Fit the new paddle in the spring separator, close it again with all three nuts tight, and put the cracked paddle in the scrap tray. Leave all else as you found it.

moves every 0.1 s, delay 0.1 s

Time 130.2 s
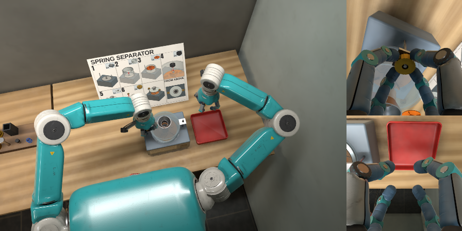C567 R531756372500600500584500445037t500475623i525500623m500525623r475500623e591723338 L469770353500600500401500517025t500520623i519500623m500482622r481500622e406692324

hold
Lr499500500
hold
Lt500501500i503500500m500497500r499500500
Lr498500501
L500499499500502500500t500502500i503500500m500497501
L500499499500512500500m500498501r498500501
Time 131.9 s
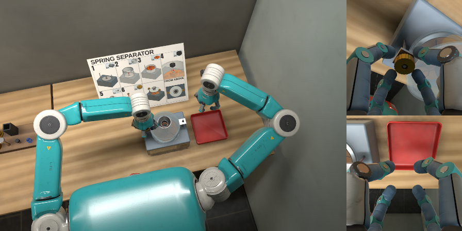C567 R531756372500600500584500445037t500475623i525500623m500525623r475500623e591723338 L469770352500600500522500597035t500524623i524500623m500476623r476500623e400704331

L500499499500551499500
L499499499500550500500
L500498499500550500500
L501498499500551500500
L500499499500550500500
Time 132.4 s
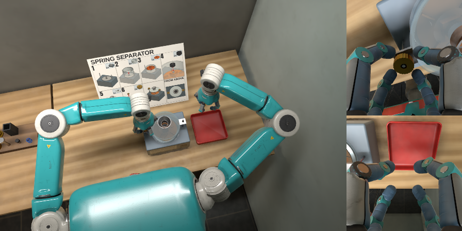C567 R531756372500600500584500445037t500475623i525500623m500525623r475500623e591723338 L468769352500600499592500538035t500524623i524500623m500476623r476500623e399711333

L500499499500550500500
L501499499500551500500
L501499499500550500500e500507502
L500499499500550500500
L500499499500550500500
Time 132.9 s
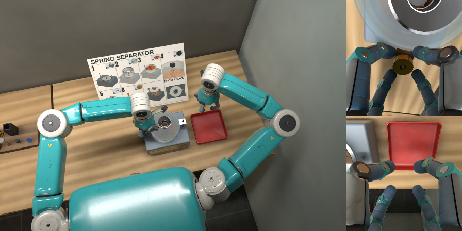C567 R531756372500600500584500445037t500475623i525500623m500525623r475500623e591723338 L468770352500600499590500457035t500524623i524500623m500476623r476500623e399715335

L500499499500551500500
L500499500500551500500
L500499500500550500500
L500499499500550500500
L500499499500550500500
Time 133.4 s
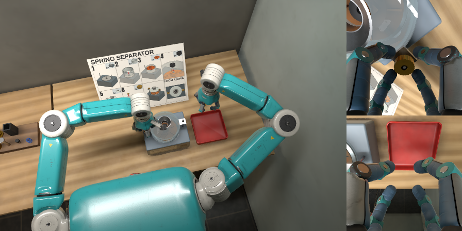C567 R531756372500600500584500445037t500475623i525500623m500525623r475500623e591723338 L468770353499600500509500400035t500524623i524500623m500476623r476500623e398720336

L500498499500550500500
L500499499500551500500
L500499499500551500500
L500499499500549500500
L500499499500541500500
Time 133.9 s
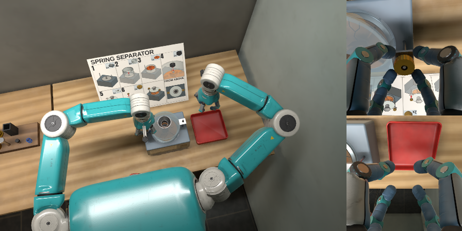C567 R531756372500600500584500445037t500475623i525500623m500525623r475500623e591723338 L468770353500600500426500433035t500524623i524500623m500476623r476500623e398723336

L501499499500531500500
L501499499500517500500
L500499499500506500500
hold
hold
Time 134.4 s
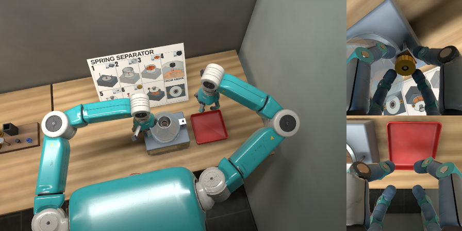C567 R531756372500600500584500445037t500475623i525500623m500525623r475500623e591723338 L468770353500600500409500458035t500524623i524500623m500476623r476500623e398724337

Lt500497500i496500500m500504500r504500500
L500498499t500491500i495500500m500505500r505500500
Lt500493500r505500500
Li495500500m500505500r505500500
Lt500501500i495500500m500505500r501500500
Lt500497499i497500499m500504499r505500498
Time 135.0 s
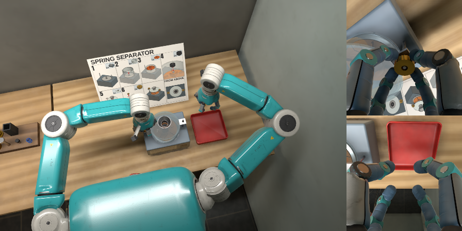C567 R531756372500600500584500445037t500475623i525500623m500525623r475500623e591723338 L468770353500600500410500457025t500519623i518500624m500481624r480500624e398724337

Lt500490496i488500494m500512494r514500493
Lt500486494i484500491m500517491r519500491
Lr518500491
hold
Lt500489494i486500493
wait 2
L500498500500492500500
L500498500500483500500
L500497499500474500500
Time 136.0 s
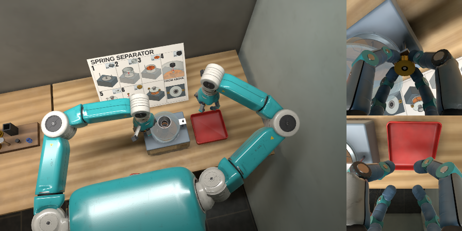C567 R531756372500600500584500445037t500475623i525500623m500525623r475500623e591723338 L468770353500600500413500450021t500517623i516500622m500482623r481500623e398723337

L500497499500466500500t500487494i484500492m499518490r520500490
L500497499500457500500t500489494i487500493m499516491r517500491
L500497499500451500500e501489498
L500497499500448500500m499517491
L500497499500448500500t500489494i485500492m499518490r518500490
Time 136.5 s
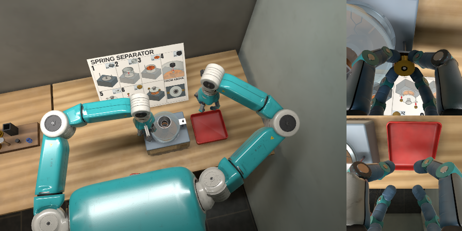C567 R531756372500600500584500445037t500475623i525500623m500525623r475500623e591723338 L468770353500600500470500405022t500516622i516500622m500481623r481500623e398720336

L500497499500448500500t500490495i487500493m499517491r517500491
L500497499500448500500t500489494i485500492m499518490r518500491
L499497499500448500500t500487493i483500491m499521488r520500489
L499497499500448500500t500486492i481500489m499523487r522500487
L499497498500447500500t500485491i480500488m499524486r523500486
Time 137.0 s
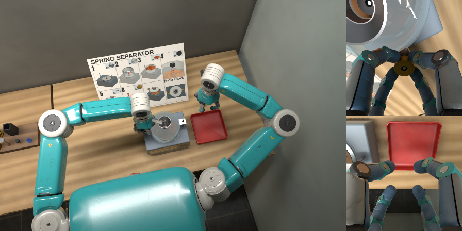C567 R531756372500600500584500445037t500475623i525500623m500525623r475500623e591723338 L468770353500600500553500415021t500516622i516500622m500482623r482500623e398717335

L499497498500447500500t500485492m499523486r523500487
L500497497500448501500m499523486
L500497497500448501500
L500497497500448500500
L500497497500448500500
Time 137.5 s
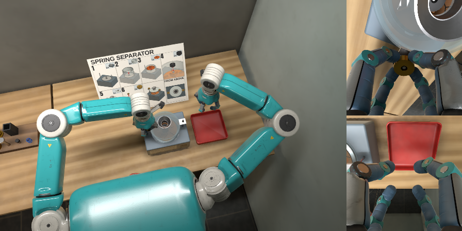C567 R531756372500600500584500445037t500475623i525500623m500525623r475500623e591723338 L468770353500600500600500507021t500516622i517500622m500482622r483500622e399712334

L501497498500448500500
L501497498500448500500
L500497498500448500500
L501497498500448500500
L501497498500448500500e504485494
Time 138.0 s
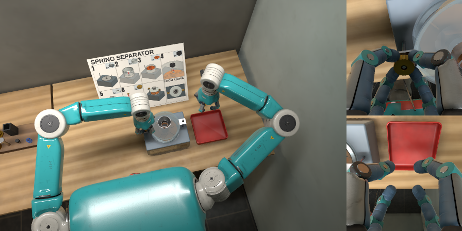C567 R531756372500600500584500445037t500475623i525500623m500525623r475500623e591723338 L468770353500600500551500586021t500516623i517500622m500482622r483500622e399707332

L501497498500447500500t500486492i481500489m500520489r519500490
L501497497500448500500t500484491i479500488m500522487r521500488
L501497497500448500500
L501497498500448500500
L501497498500448500500r521501488
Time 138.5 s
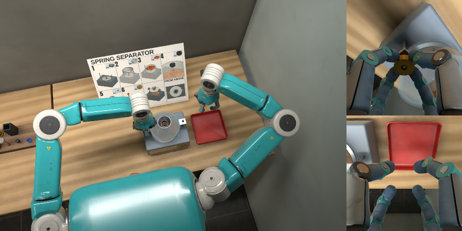C567 R531756372500600500584500445037t500475623i525500623m500525623r475500623e591723338 L468770353500600500458500591021t500517623i517500622m500483622r483500622e402699328

L501497498500448500500
L501497498500449500500
L501497498500457500500
L501497498500468500500
L501497498500483500500
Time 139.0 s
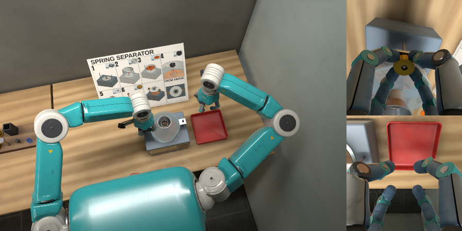C567 R531756372500600500584500445037t500475623i525500623m500525623r475500623e591723338 L468770353500600500405500532021t500517623i517500622m500483622r483500622e405694325

hold
hold
Lt500488494i484501492m500517491r516501492
Lt500496498i494500498m500506498r506500498
Lt500501500i501500500m500499500r499500500
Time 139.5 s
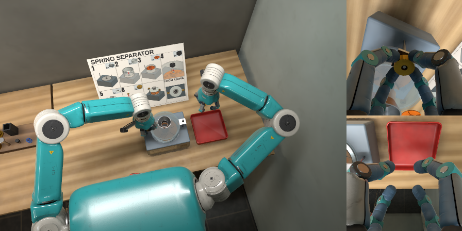C567 R531756372500600500584500445037t500475623i525500623m500525623r475500623e591723338 L468770353500600500401500517022t500517623i517500622m500482622r482500623e406693324

Lt500502500i502500500m500498500r498500500
Lt500503500i503500500m500497500r498500500
Lt500503500i504500500m500496500r497500500
Lt500502499m500498500r498500499
hold
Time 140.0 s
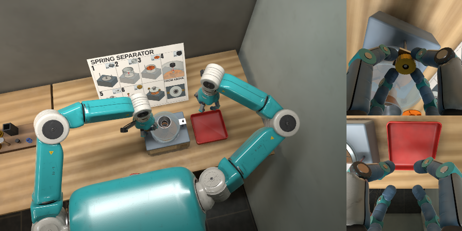C567 R531756372500600500584500445037t500475623i525500623m500525623r475500623e591723338 L469769353500600500401500517030t500522623i522500623m500478622r478500623e406693324

Lt500502500i502500500m500499500r499500500
Lm500498500r498500500
Lr498500501
Li501500500
L500499500500502500500t500501500
L500499499500511500500
L500498499500523500500m500499501
L500498499500536500500
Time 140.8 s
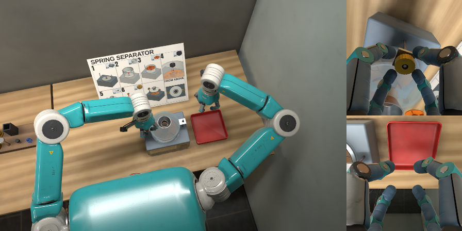C567 R531756372500600500584500445037t500475623i525500623m500525623r475500623e591723338 L469769353500600500404500528034t500524623i523500623m500476623r476500623e405694325

L501499499500546500500
L500499499500549500500
L500498500500550500500
L500498499500551500500
L500499499500551500500
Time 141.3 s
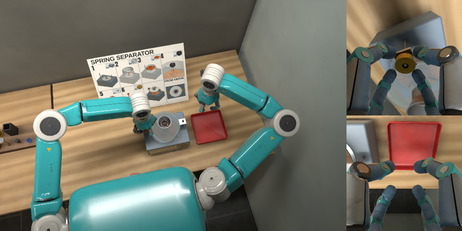C567 R531756372500600500584500445037t500475623i525500623m500525623r475500623e591723338 L469769352500600500459500591036t500524623i524500623m500475623r476500623e401701329

L500499499500550500500
L501499499500550499500
L501499499500550499500
L500500500500550500500
L500499500501551500500
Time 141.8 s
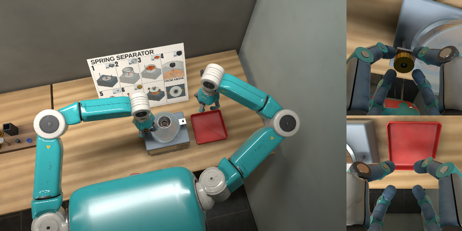C567 R531756372500600500584500445037t500475623i525500623m500525623r475500623e591723338 L469769352501600499549500587036t500524623i524500623m500475623r476500623e399708332

L500499499500551500500e497507502
L499498498500551500500
L500498498500550500500
L500499499500550500500
L500499500500550500500
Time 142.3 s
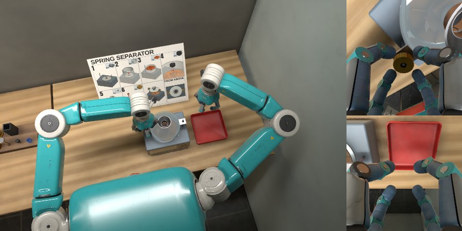C567 R531756372500600500584500445037t500475623i525500623m500525623r475500623e591723338 L468769352500600499599500512036t500524623i524500623m500475623r476500623e398712334

L500499500500550500500
L501499499500550500500
L501499499500551500500
L501498499500551500500
L500499499500551500500
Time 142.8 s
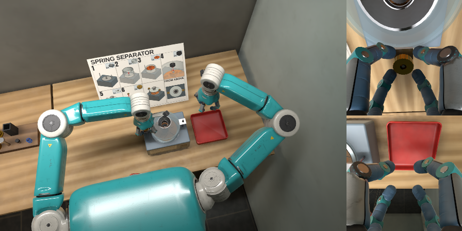C567 R531756372500600500584500445037t500475623i525500623m500525623r475500623e591723338 L468769352500600499568500427036t500524623i524500623m500475623r476500623e399717335

L500499499500551500500
L500499499500550500500
L500498499500550500500
L500498499500551500500
L500499500500551500500
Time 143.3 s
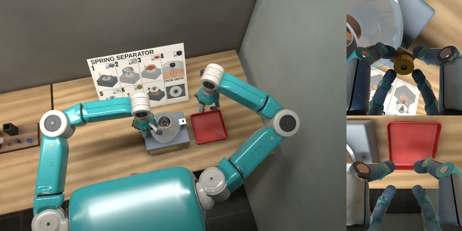C567 R531756372500600500584500445037t500475623i525500623m500525623r475500623e591723338 L468769353499600500481500402036t500524623i524500623m500475623r476500623e398721336

L500499499500550500500
L500499499500549500500
L500499499500541500500
L500499499500531500500
L500499499500517500500
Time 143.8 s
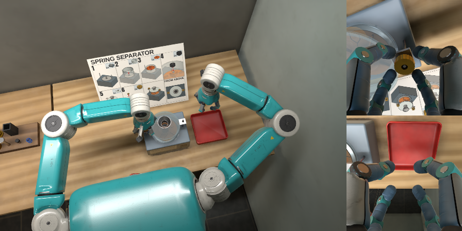C567 R531756372500600500584500445037t500475623i525500623m500525623r475500623e591723338 L468769353500600500417500444036t500524623i524500623m500475623r476500623e398723337

L500498499500506500500
hold
hold
Lt500497501i497500501m500505500r505500500
L500499499t500491501i496500501m500506500
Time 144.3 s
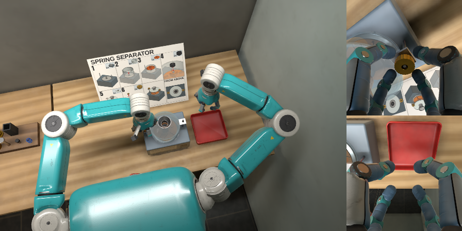C567 R531756372500600500584500445037t500475623i525500623m500525623r475500623e591723338 L468769353500600500410500457034t500524623i523500623m500476624r476500623e398724337

L500500499t500495500i495500500m500506500r506500500
Lt500494500i494500500m500506500r506500500
Lt500498499i498500499m500502499r502500499
Lt500492497i492500496m500509496r509500496
Lt500488494i485500492m500516491r516500492
Lt500487494i484500492m500518491r517500491
Lt500488494
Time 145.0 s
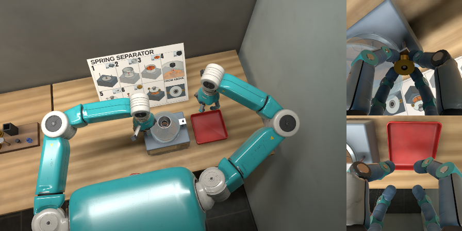C567 R531756372500600500584500445037t500475623i525500623m500525623r475500623e591723338 L468769353500600500410500457021t500516623i517500622m500482623r482500623e398724337

Li486500493
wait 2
L501498499500492500500
L501498499500483500500
L501498499500474500500
L501498499500466500500t500487493i485500493m500518491r517500491
L500498499500457500500t500488494i486500494m500517492r516500492
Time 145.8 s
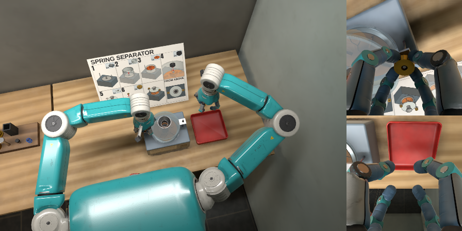C567 R531756372500600500584500445037t500475623i525500623m500525623r475500623e591723338 L468769353499600500426500433021t500516623i516500622m500482623r482500623e398723336

L500498499501451500500e499490498
L500498499501448500500i486500493m500517491
L500498499500448500500
L500498499500448500500
L499498499500448500500
